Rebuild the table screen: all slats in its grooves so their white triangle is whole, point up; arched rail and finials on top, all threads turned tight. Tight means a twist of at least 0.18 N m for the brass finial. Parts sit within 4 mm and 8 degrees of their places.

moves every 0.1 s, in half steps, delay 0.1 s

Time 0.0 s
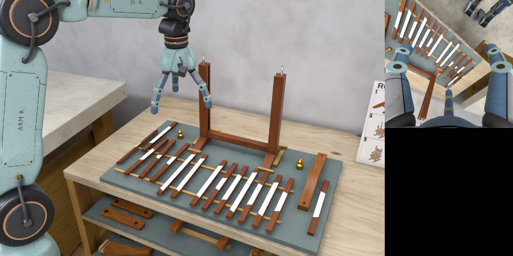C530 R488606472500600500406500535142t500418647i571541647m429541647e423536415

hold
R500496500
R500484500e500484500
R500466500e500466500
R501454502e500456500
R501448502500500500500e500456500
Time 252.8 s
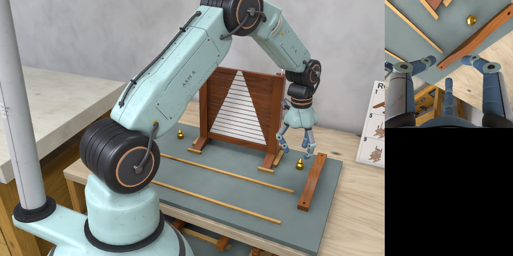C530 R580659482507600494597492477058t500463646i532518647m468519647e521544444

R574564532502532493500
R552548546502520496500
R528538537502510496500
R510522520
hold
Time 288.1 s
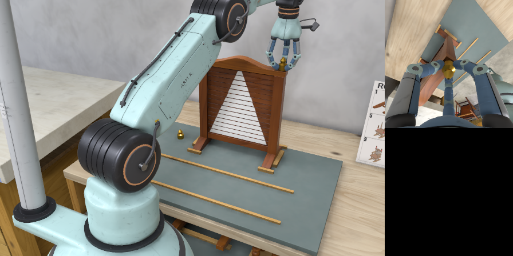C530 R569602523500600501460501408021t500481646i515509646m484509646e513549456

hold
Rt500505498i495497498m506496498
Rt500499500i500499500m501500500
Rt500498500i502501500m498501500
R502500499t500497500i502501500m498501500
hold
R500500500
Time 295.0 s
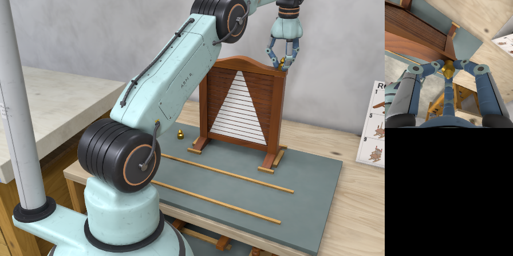C530 R569602523500600500583500445020t500481647i516509645m484509646e514550456

R500500500499608498500
R500500500499608498500
R500500500500606500500
R500500500500608500500t500511495i491494496m511491494
R500500500500582500500
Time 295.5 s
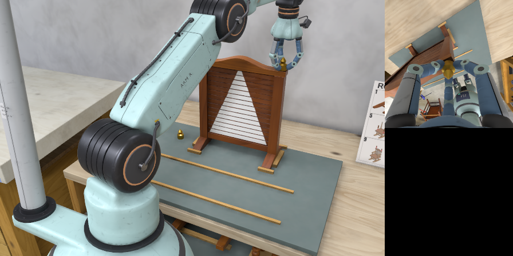C530 R569602523500600500487500401020t500481647i515509645m484509646e514549456

R500500500500540500500
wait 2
Rt500508497i493495497m508493496
Rt500503499i498498499m503498499
Rt500499500i501501500m499500500
Rt500497500i503502500m497501500
hold
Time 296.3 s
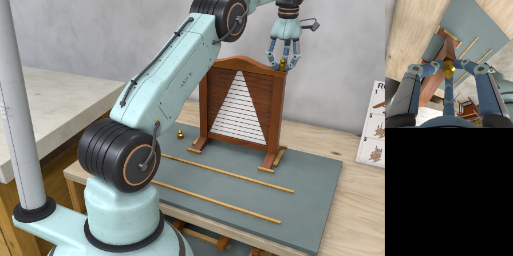C530 R569602523500600501460501408023t500481647i517510646m483510647e513549456

Rm498501500
Ri500500499
Rt500499500i501500500
R500500500500494500500t500494500i505502501m495503500
R500500500500456500500t500493500i506503501m494504500
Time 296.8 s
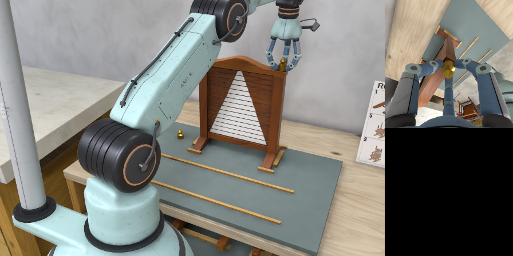C530 R569602523500600500461500408028t500478647i519511646m480511647e513549456

R502498499500414500500
R502498499500396500500i503502500
R503498500500394500500
R501500502500394500500
R501500502500394500500
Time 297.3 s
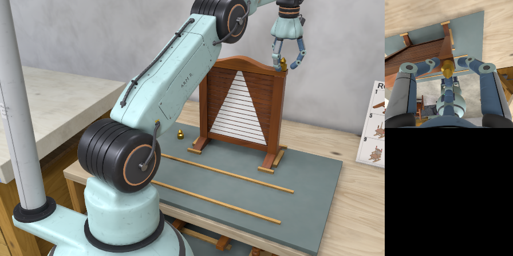C530 R569602523500600500542500409042t500471647i525514646m475515647e514550456

R500500500500394500500
R500500500500394500500
R501498502500392500500
R501498502500392500500
R501500502501394502500
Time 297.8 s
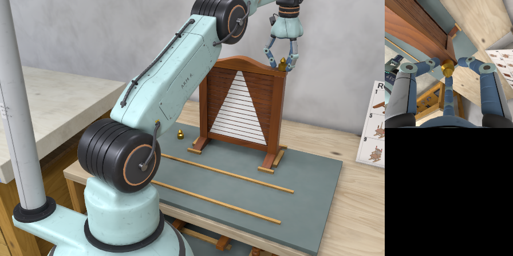C530 R569601523500600500599500488042t500471647i525515646m475515647e514550457

R498500501501394502500
R498500501500392500500
R498500501500394500500
R498500501500392500500
R500500500500392500500
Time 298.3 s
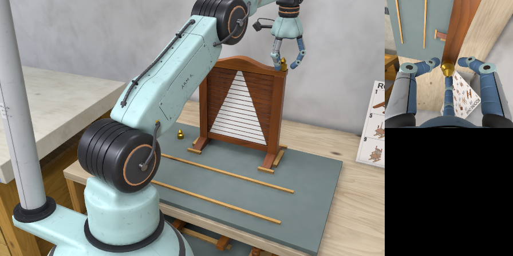C530 R569601523500600500554500584042t500471647i525515646m475515647e514551457

R500500500500394500500
R498500501500394500500
R497500500500394500500
R499500498500394500500
R499500498500394500500
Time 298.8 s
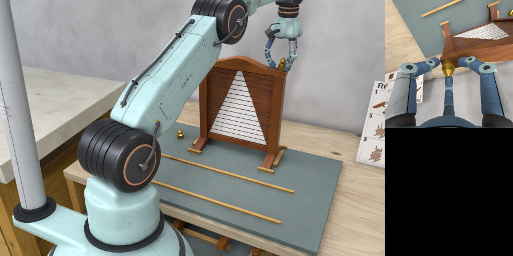C530 R569601523500600500466500594042t500471647i525515646m475515647e514550457

R500502500500394500500
R500502500500394500500
R499502498500394500500t500504500i496498500m504498500
R499500498502394499500t500504499i496498499m505497498
R499500498502392499500t500503500i497498500m503498500
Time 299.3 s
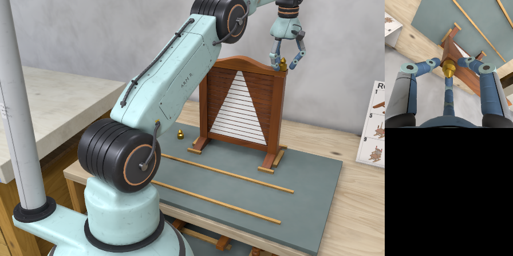C530 R568602523500600500401500510036t500474646i523513646m477513647e513549456

R500500500500394500500t500503499i497498499m504497499
R500502500500400500500t500504501i497498501m503498501
R500502500500438500500t500504500m504498500
Rt500504500i497498500m504498500
Rt500505500i495497500m504498500
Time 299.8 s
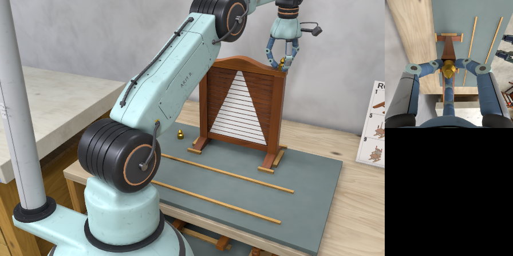C530 R568602523500600500416500445026t500479647i519511647m482510646e513549456

R500500500500500500500t500500501m504498500
Rt500501500i499500500m501500500
Rt500505497i495497497m505497497
Rt500509496i491495495m509494495
R500500500500508500500t500511495i488493493m512493493
R500500500500546500500
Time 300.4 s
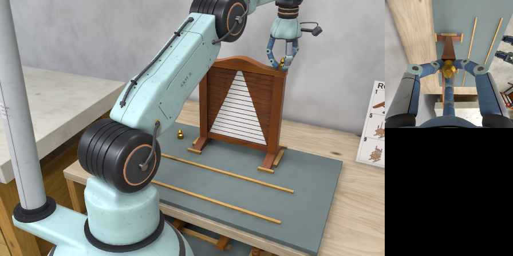C530 R569602523500600500416500445022t500481646i517510646m484509646e513549456

R500500500500586500500
R500498500500602500500
R498498501500606500500t500509496
R500500503500606500500
R501500502500608500500
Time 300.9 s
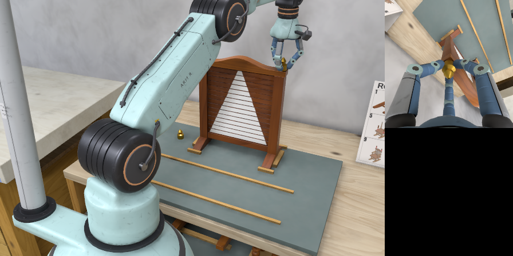C530 R568602523500600500401500516021t500481646i517509646m485509646e513549456

R501498502500608500500i487495494m510492495
R501500502500606500500
R501500502500606500500
R501500502500606500500
R501500502500608500500
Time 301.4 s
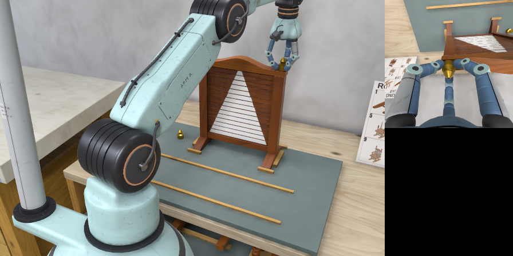C530 R569602523501600500461500592021t500481646i517509646m485509646e513550457

R501500502501608502500
R501500502501608502500
R503500500500606500500
R503500500500608500500
R503500500500608500500
